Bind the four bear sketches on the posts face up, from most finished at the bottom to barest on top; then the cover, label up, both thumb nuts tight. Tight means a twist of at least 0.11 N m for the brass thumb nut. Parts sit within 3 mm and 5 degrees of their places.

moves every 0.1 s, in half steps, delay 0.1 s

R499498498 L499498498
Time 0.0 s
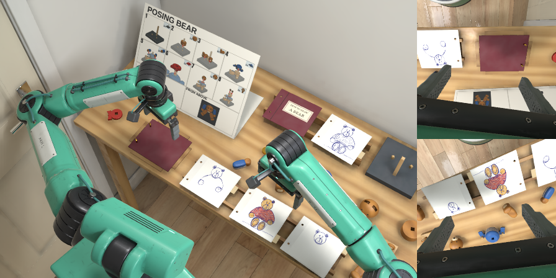C559 R532828406500600500431500573110e585800335 L452828461500600500431500573110e368812463

R499494498 L499494496
R501486496e500488500 L501484496e504490501
R501472496e500474500 L501472496e504476501
R501460496e500462500 L501460497e503460501
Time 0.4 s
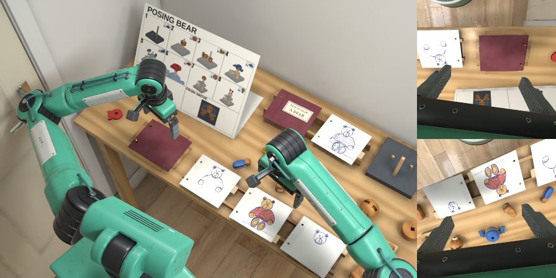C559 R532825406500600500431500573110e585797335 L452826461500600500431500573110e368810463

R499450496e499456503 L499450496e505458502
R499440498e499448503 L499438498e510456505
R499446498e499452503 L499444498e508458504
R501454497e498458501 L499454498e505460502
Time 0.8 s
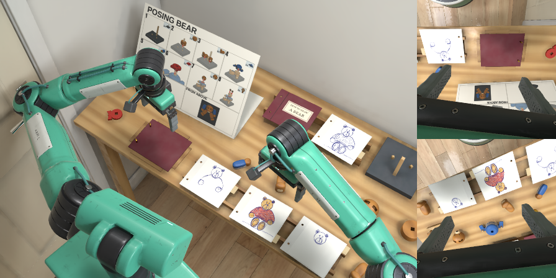C559 R532814406500600500431500573110e585787335 L452815461500600500431500573110e369800464

R501460496e500462500 L499460496e503464501
R499462496e500464500 L501464496e503466501
R499464496e498466501 L501464496e503468501
R499460498e499464503 L499460498e504466501
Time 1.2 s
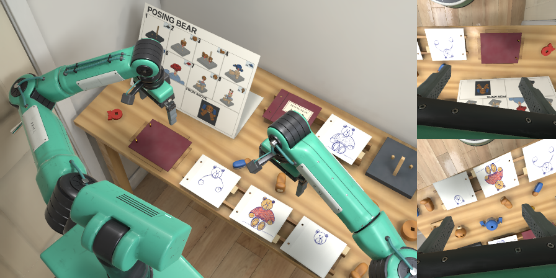C559 R532806406500600500431500573110e585779335 L452807461500600500431500573110e369793464

R501460497e500462500 L499458498e503464501
R501462496e500464500 L499462496e503464501
R501466496e500468500 L501464496e504468501
R499458496e499462503 L501458496e504464501
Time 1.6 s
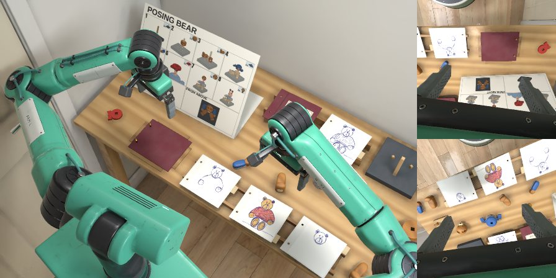C559 R532799406500600500431500573110e585772335 L452799461500600500431500573110e369785463

R499454498e499456503 L501454497e503458501
R499456496e498458501 L499456496e503458501
R501462496e500462500 L499460496e502462499
R501468496e499466498 L499468496e497462499
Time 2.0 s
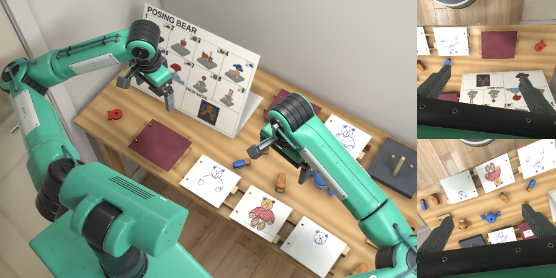C559 R532790406500600500431500573110e585763335 L452791461500600500431500573110e368776463

R501480497e500478500 L501480497e499474498
Le504492501
R499498498
L499498496
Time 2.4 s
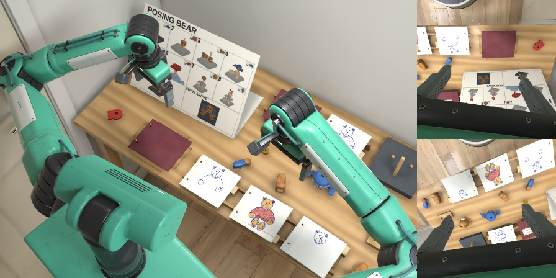C559 R532788406500600500431500573110e585760335 L452789461500600500431500573110e368772463

L499496496
hold
R502502493501504504460e505498492 L507496495501500497500
R508508493503510508460e513490478 L517496494501502496500e513504506
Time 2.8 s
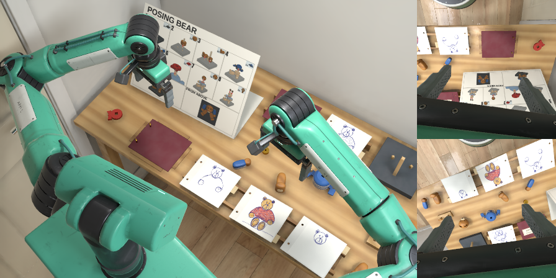C559 R532788406499600500432499573106e585760334 L452788461501600500431500573110e368773463

R517522488502522518460e526484454 L538496493501504491500e521498512
R529536479504538528460e536502428 L562494488503506484500e531494516
R534552471505552538460e537542408 L583494483503508478500e544494520
R534560464504560545460e530578396 L597492480502510476500e553498523
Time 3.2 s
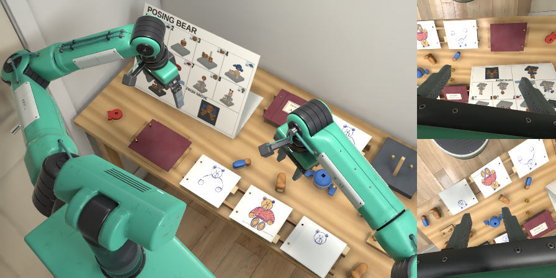C559 R537795403482598505453487587030e592761320 L464788459511599501435507575110e374772466

R533564461502564548478e521598388 L600492477502512476500e563512522
R529566458502566548500e512594379 L599496473502514476500
R527564456501568549500 L595496470503516478500
R525562457498566547500 L595492470506518481500
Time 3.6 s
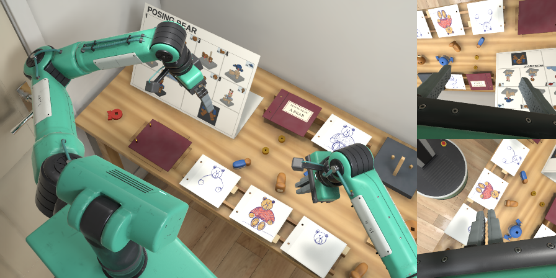C559 R543809395455587522505478597005e594780295 L484787454527596500444516581110e388776470

R523560458498566547500 L594494466507520483500
R519560459501566549500 L591498463507522485500
R515556460501566549500 L588502462509522488500
R513552459501566549500 L588506460510524492500
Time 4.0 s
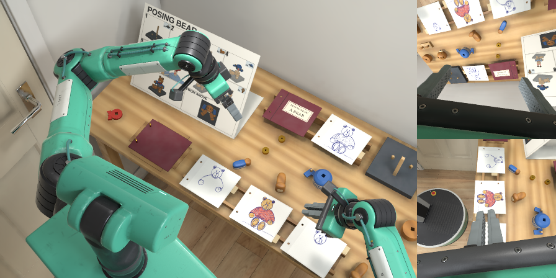C559 R547822387444569546555489583005e590790269 L504787447536593500459516590110e406780472

R508544459501564549500 L587512458512528493500
R508540459502564548500 L583516459516532496500
R507532461502564548500 L579522461519534500500
R510526462504564547500 L574528458521536505500
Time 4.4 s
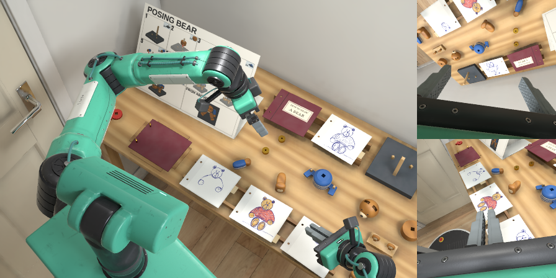C559 R550831378451549572586515549005e582793246 L522791438538593501480507598110e425783470

R513520466507562549500 L571536460524542508500
R516520467507562549500 L566544464528546513500
R518516468508562546500 L559554470530550519500
R519512465508562546500 L553562477530552523500
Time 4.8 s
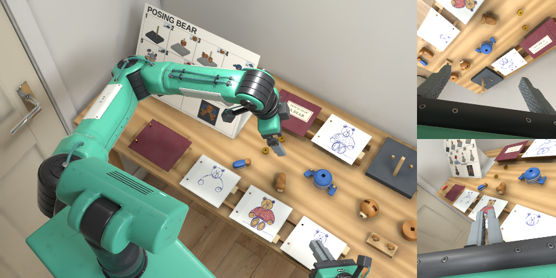C559 R553835371474532591589545510005e575791232 L536800431530595508513488598110e443782466

R525512463508562546500e453520451 L543564484531554527500
R529514462507562544500e446530456 L531562493528554530500
R532518459507562544500e447530460 L522560503525554534500
R532520452509562543500e454524466 L516558514521554535500
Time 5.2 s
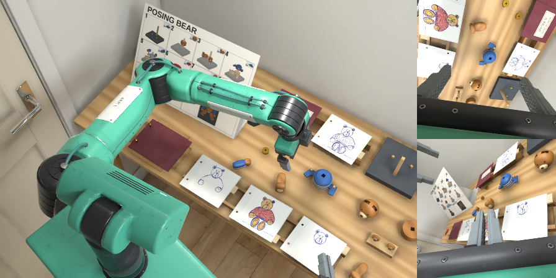C559 R559838363508524597566571477005e564795222 L544814429514597519553477581110e456779462

R534522447509562543500 L509552524518552538500
R534524441510562541500 L501544533514552540500
R533528437510562541500 L500534540506550540500
R527530433510562541500 L497522546498546537500
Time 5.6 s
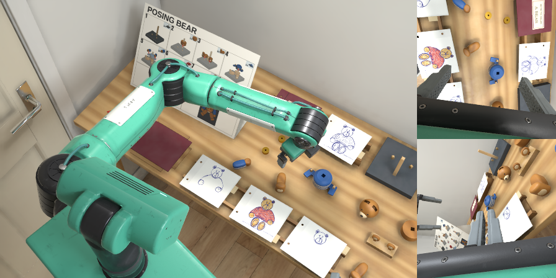C559 R567844350542525587527588462005e556799216 L546824435495596527584490553110e464776459

R523532428510562541500 L499510543496536529500
R520538425510564539500 L496502531494524519500
R513540425510562535500 L497496516495514510500
R507540430512558532500e452532492 L498496507
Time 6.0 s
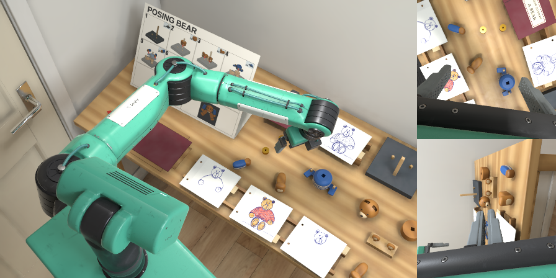C559 R571852335568535564484593466005e546803212 L546825442484596525593506535110e466773458

R503532444509546526500e463526496
R501520461506532517500e472522499
R501510478503518509500e484514502
R499502492501508504500
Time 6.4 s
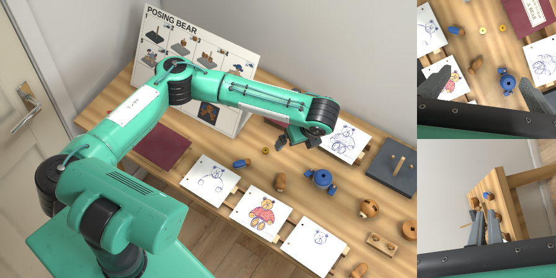C559 R572858325576543548464590477005e540807211 L546825442484595525594506535110e466773457

L496498499
hold
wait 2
R496498501
R494496502 L496496499
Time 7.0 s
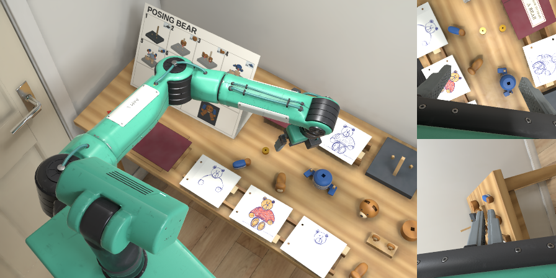C559 R572858325577543548463590478005e539807211 L546825442484595525594506535110e466773458

hold
hold
L496498501
hold
B500501501
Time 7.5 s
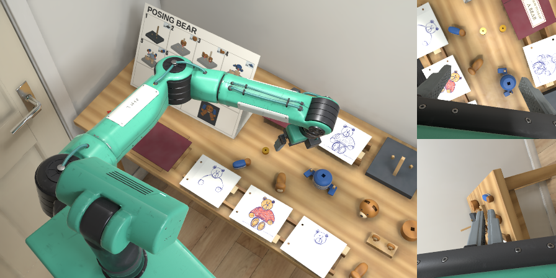C559 R572857325577543548463590478005e539807211 L546825442484595525593506535110e466773458

B498505509
B495513523
L492498503500500500500 B491523539
B487532553
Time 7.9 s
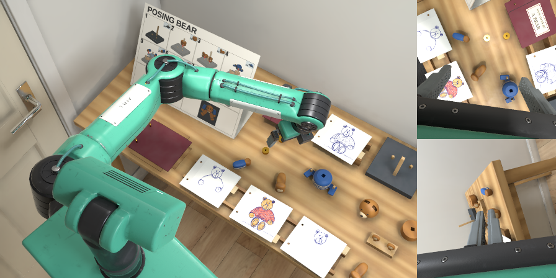C559 R567858335573543552465590476005e541807219 L534825450482595525591507541110e452773461

B484538564
B482541570
B482542572
B482540569
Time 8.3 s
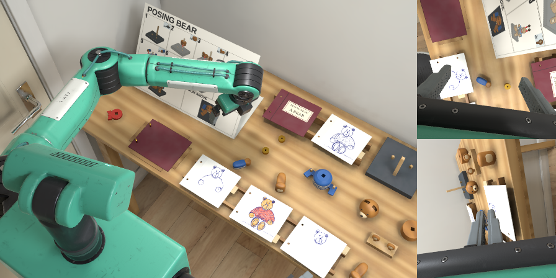C559 R543857366562543565470590469005e541807246 L489825473478595520582506557110e408773467

B484536562
B487529551
B492521537
B496512520
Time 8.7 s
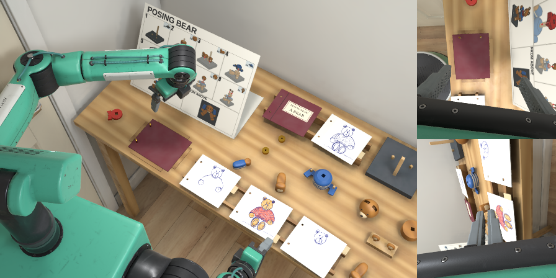C559 R522857385552543574476590465005e538807267 L452825483476596517572506569110e373773465

hold
hold
hold
hold
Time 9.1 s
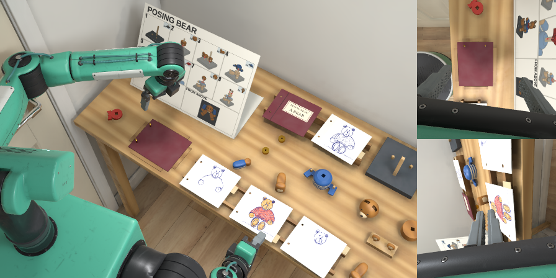C559 R521858387551543575476590465005e538807269 L451825483475595517571507570110e371773465

hold
hold
hold
hold
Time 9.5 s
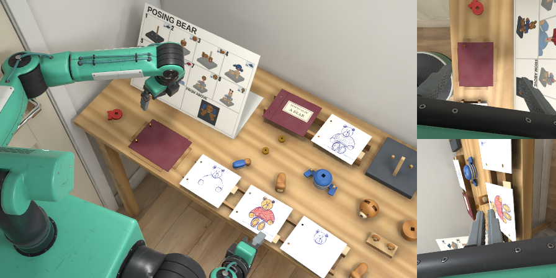C559 R521857387551543575476590465005e538807269 L450825483475595517571506570110e371773465

R502508506500500500540
R506518511500500500540
R509522514500500500540
R510524516500500500540
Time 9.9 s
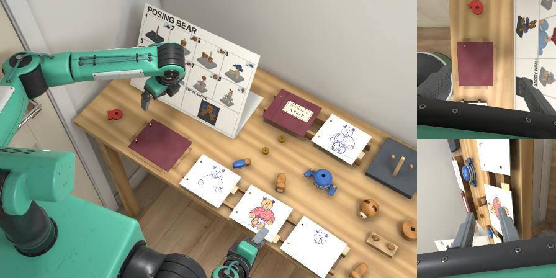C559 R523861389551543575476590465056e537809270 L450825483475595517571506570110e371773465

R510524516502500499529
R512522515
R509518514
R509514514
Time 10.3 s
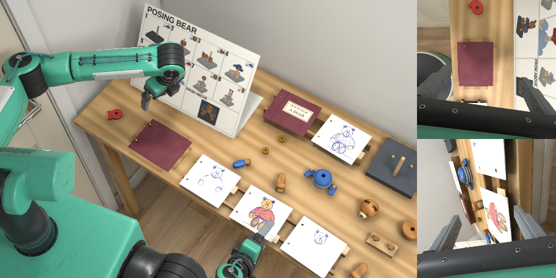C559 R525866392551542575476591465085e536812272 L450825483475595517571506570110e371773465

R509510514
R509504514
R507500514
R507500512499502498500
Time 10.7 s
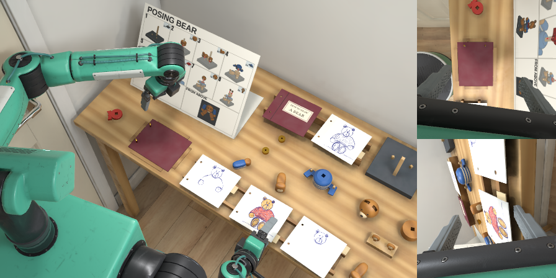C559 R528867395551542575476591465085e536814274 L450825483475595517571506570110e371773465

R506500511
R503498509500500500500
R502496506
hold
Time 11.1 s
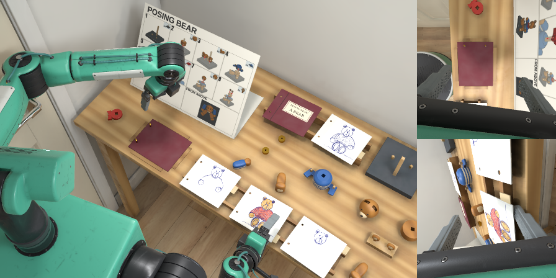C559 R529867397551542575476591465085e535815275 L450825483475595517571506570110e371773465

hold
hold
R497498499500500500460
R498498501500500500460
R498498501500500500460
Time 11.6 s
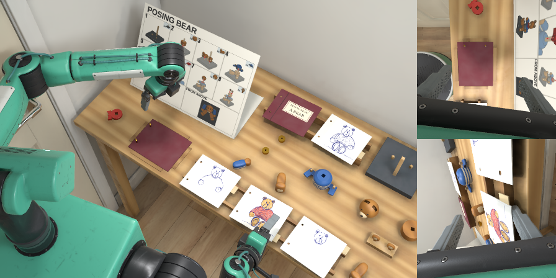C559 R529867397551542575476591465055e536815275 L450825483475595517571506570110e371773465

R497498499500500500460
R497498499500500500463
hold
R497498499
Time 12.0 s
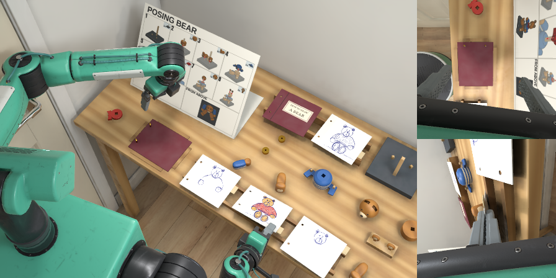C559 R529867398551542575476591465001e536815275 L450825483475595517571506570110e371773465

hold
R493490492
R488476483
R481458477501500497500
R473444478502500495500
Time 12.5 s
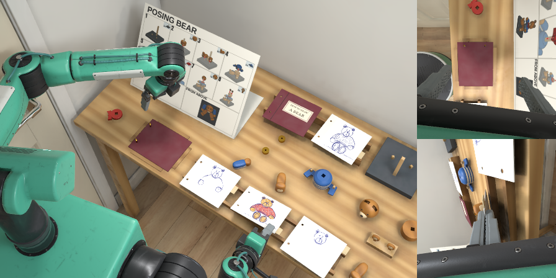C559 R527863395551542575476591466001e536813273 L450825483475595517571506570110e371773465

R461434497506500494500e496506501
R446430526511502490500e476542521
R431440550512502487500e448578540
R421464565509500490500
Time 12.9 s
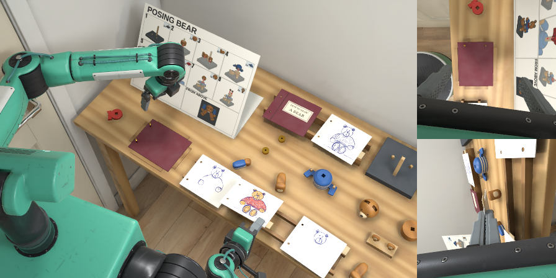C559 R517850399555534577482594471001e532820276 L450825483475595517571506570110e371773465

R413484572508500493500
R408496574508500493500
R406498574508500493500
R408496574506500494500e418568585
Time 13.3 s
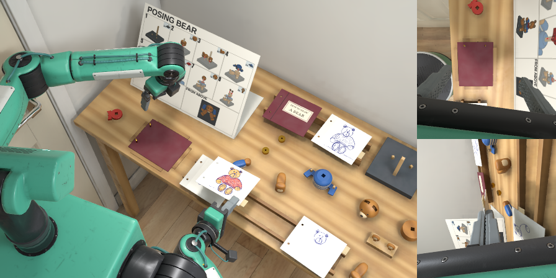C559 R499849414557527578487596476001e513839291 L450825483475595517571506570110e371773465

R409494571506500494500e421556588
R409496571506500494500e422546584 L497498499
R411496570506500494500e421538582
R412494570506500494500e425528582
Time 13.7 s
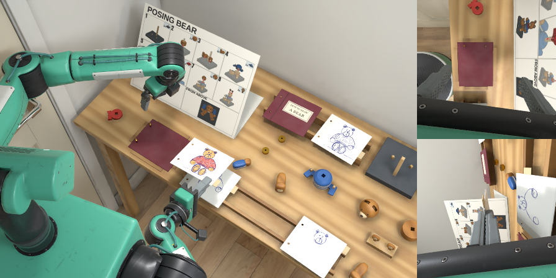C559 R480848430558521578491598480001e497849309 L450825483475595517571506570110e371773465

R412494568507500495500e427522581
R411496566507500495500
R411498566506500494500
R412500568508498493500
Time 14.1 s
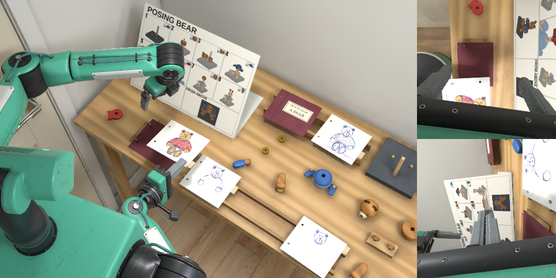C559 R462847445560515579496599485001e481853325 L450825483475595517571506570110e371773465

R419512563510498492500
R434532552509500490500
R453550536509500490500
R475562520508500493500
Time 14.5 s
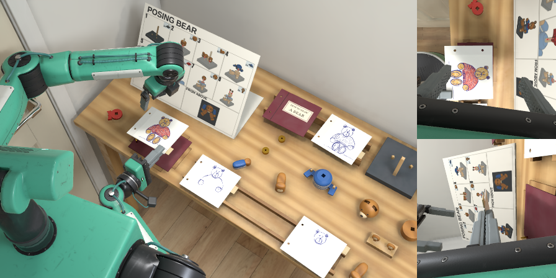C559 R449852456560506579502600491001e472852336 L450825483475595517571506570110e371773465

R492562507505500496500
R500552500503500497500e504496516
R502544499
R502538499
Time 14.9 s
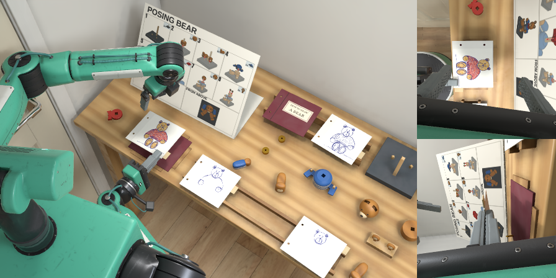C559 R447865458561501579505600495001e469851341 L450825483475595517571506570110e371773465

R499528498
R499512498
hold
hold
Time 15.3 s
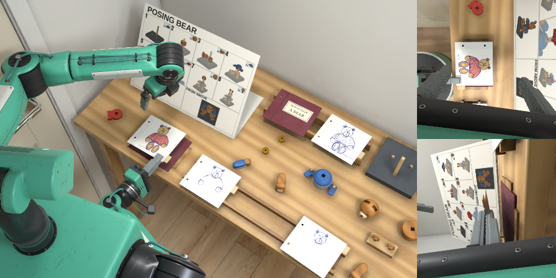C559 R447869458561501579505600494001e469851341 L450825483475595517571506570110e371773465

hold
hold
hold
R503498497
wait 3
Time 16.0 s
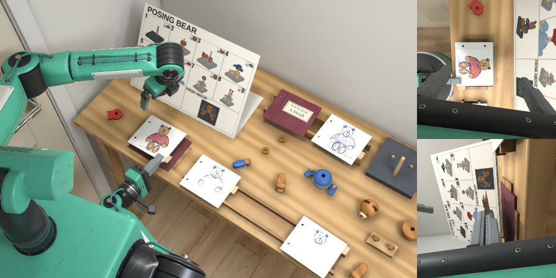C559 R447869458561502579505600494001e469851341 L450825483475595517571506570110e371773465

R499502496
R499506496
hold
hold
hold
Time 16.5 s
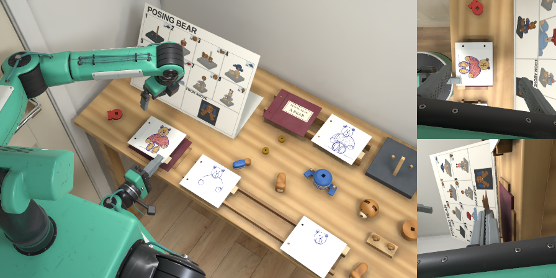C559 R447870458561501579505600494001e469851341 L450825483475595517571506570110e371773465

R502498499501502502500
hold
R500498500500502500500
hold
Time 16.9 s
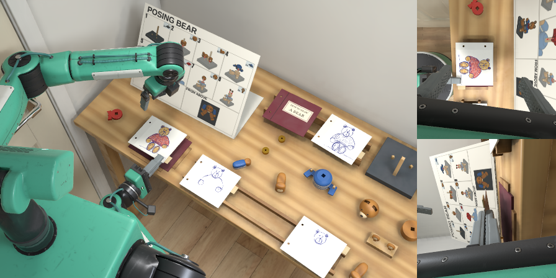C559 R447870458562502579505600494001e468851341 L450825483475595517571506570110e371773465

hold
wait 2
R501500497
R502506499
R500510500
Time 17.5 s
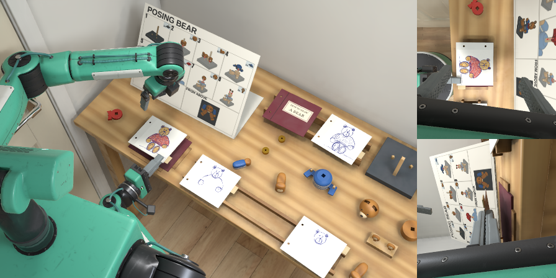C559 R447871458562502579505600494001e468851342 L450825483475595517571506570110e371773465

R499514498
R499516498
R499520498
R499520498
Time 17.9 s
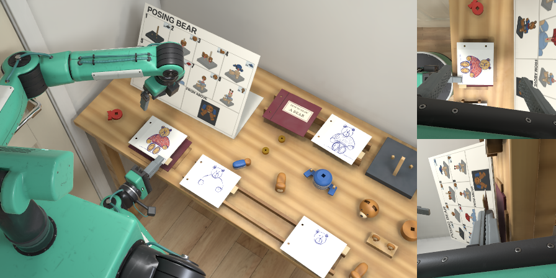C559 R447873458562501578504600496001e468851343 L450825483475595517571506570110e371773465

R499516498
hold
hold
hold
R501498497
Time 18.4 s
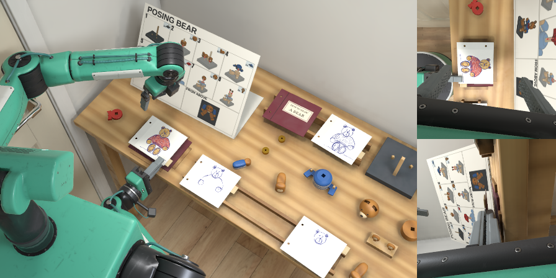C559 R447874458562501578503600497002e467851343 L450825483475595517571506570110e371773465

R501492497
R501488497
R501488496
R501490496
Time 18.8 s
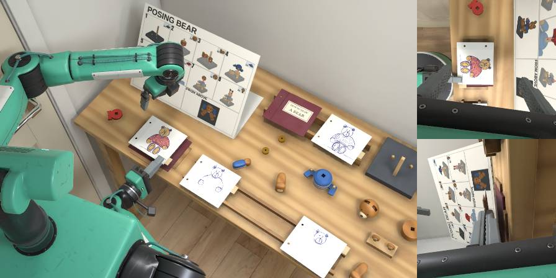C559 R447872458562501579504600496001e468851342 L450825483475595517571506570110e371773465

hold
R501498497
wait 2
R501498497497498499500
hold
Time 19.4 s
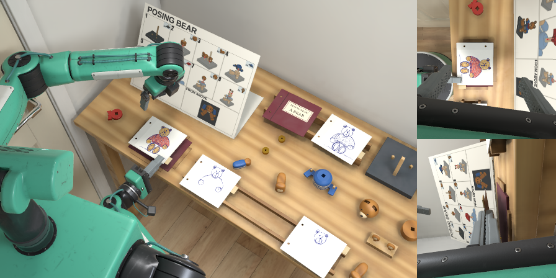C559 R447871458562501579505600495001e468851342 L450825483475595517571506570110e371773465

R502502499
R502508499
R502510499
R499510498
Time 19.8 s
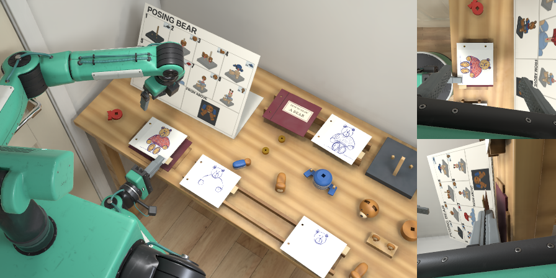C559 R448873458561502579505600494001e468851342 L450825483475595517571506570110e371773465

R499510498
R499512498
hold
hold
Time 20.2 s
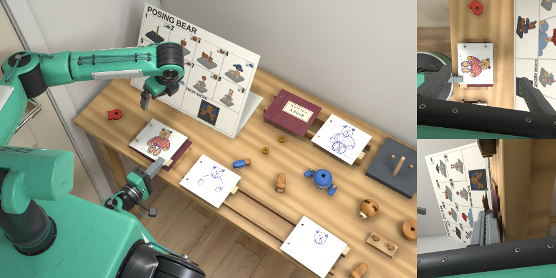C559 R448875458561502579505600494001e468851342 L450825483475595517571506570110e371773465

R499494498
R499488498
R499482498
R501482497
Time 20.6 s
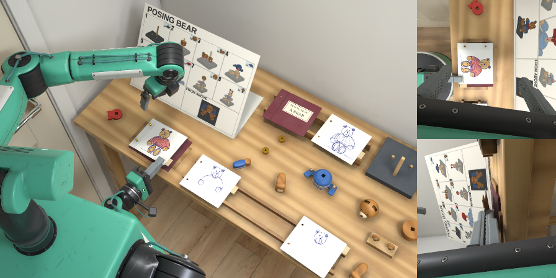C559 R447874458561502579505600494001e468851342 L450825483475595517571506570110e371773465

R501480497
R501482497
R501488497
hold
